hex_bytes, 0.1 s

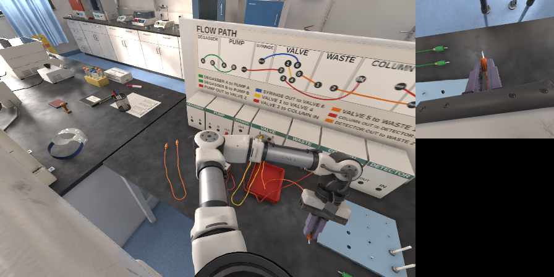R 313 558 168, -21 87 -46, -91 0 41, 11. Base. Head 30 44. Camera 660, 0 69 72, 100 0 0

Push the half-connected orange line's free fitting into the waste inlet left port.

7C18237B3881801728FFF800800800800800
